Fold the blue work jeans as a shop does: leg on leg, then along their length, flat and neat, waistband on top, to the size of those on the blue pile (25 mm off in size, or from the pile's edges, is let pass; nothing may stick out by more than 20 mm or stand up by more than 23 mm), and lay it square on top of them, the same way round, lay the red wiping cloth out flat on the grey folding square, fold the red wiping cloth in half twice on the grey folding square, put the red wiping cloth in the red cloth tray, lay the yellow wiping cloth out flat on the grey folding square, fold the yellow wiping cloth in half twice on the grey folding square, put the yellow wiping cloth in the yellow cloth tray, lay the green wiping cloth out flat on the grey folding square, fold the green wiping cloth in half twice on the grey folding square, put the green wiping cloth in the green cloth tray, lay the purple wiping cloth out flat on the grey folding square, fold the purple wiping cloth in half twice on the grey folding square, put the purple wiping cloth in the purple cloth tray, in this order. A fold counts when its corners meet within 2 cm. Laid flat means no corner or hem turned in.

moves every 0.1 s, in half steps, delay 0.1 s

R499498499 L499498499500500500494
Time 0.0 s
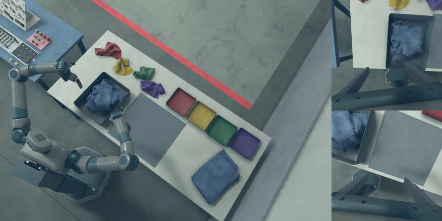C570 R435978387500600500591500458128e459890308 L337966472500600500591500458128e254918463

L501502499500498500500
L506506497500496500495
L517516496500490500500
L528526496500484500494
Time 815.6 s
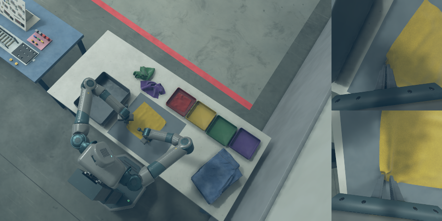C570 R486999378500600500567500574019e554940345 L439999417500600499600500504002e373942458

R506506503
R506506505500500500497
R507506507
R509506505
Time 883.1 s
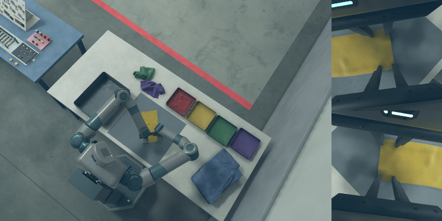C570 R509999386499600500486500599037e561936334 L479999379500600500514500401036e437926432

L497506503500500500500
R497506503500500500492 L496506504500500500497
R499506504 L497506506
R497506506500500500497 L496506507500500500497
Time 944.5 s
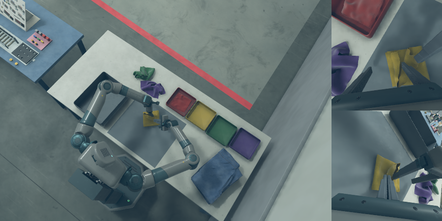C570 R499999422446576536494454588002e566960321 L493999448518598506506505400110e405934451

R497498497 L499514499
L499510499
L500506500
L499504501
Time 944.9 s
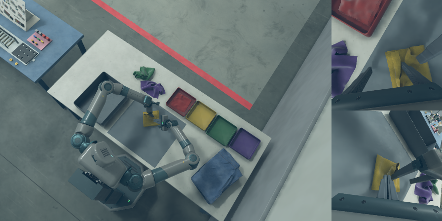C570 R499999422446576536494454588002e566960321 L493999448517598507506506400110e406936451

L499500504
L496498507
L496492510
L496490510
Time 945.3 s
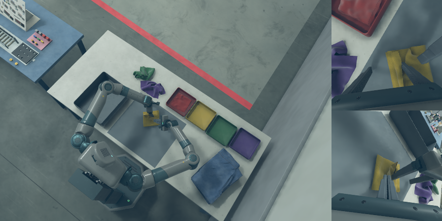C570 R499999422446576536494454588002e566960321 L493999449517598507506506400110e406937451

L498486511
L498486514
L499486516
L499488518
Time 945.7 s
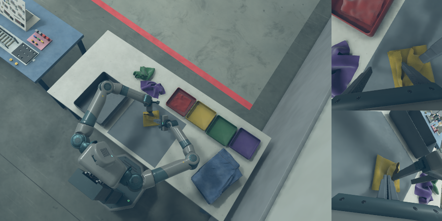C570 R499999422446576536494454588002e566960321 L493999451517598507506506400110e405936451

L499490518499500501500
L501492520
L500496521499500504500
L500500521e515506495
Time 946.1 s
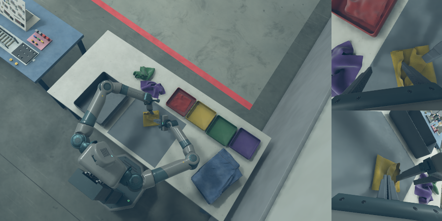C570 R499999422446576536494454588002e566960321 L493999454516598506506505400110e405936451

L500504521500500506500
L501508520
hold
hold
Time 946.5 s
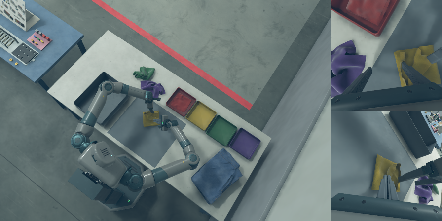C570 R499999422446576536494454588002e566960321 L494999457514599506506505400110e407937451

hold
hold
hold
L500500503500500503500
L499502507500500506500
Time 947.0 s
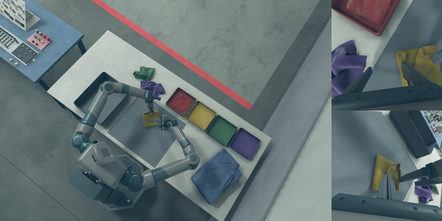C570 R499999422446576536494453588002e566960321 L494999458513599506506505400110e407938450

L499504510500500508500
L498506511500498508500
L499506513500498508500
L501508514500500508500
